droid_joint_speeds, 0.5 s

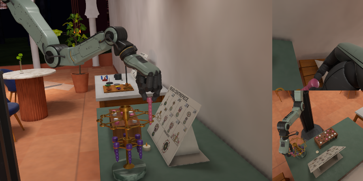R joints 44 35 75 -1 -72 2, 615 -495 340, 1 -2 -100, 70 -72 2, 8, tips 20 37 148, 21 75 149, 8 53 78, -13 50 69. Torso joints 819. Camera 400 -1418 594, 17 96 -23, 98 -19 -5

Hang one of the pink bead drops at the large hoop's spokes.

[0.00, -0.04, -0.18, 0.00, 0.22, 0.00, 1.00, 0.000, 0.000, 0.000, 0.000, 0.000, 0.000, 0.000, 0.000, 0.000, 0.000, 0.000, 0.000, 0.000]
